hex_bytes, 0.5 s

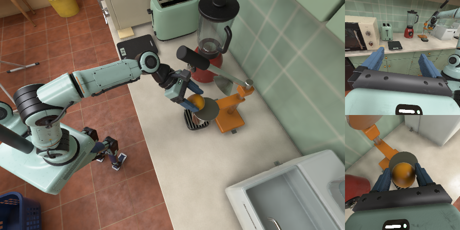R 75 540 306, 73 65 -22, -28 0 -96, 64. L -789 455 641, 99 14 9, 8 9 -99, 94. Camera 753, -2 91 42, 100 3 0

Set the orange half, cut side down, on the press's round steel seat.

8497FD9AA8008008006B2800800800800800800000
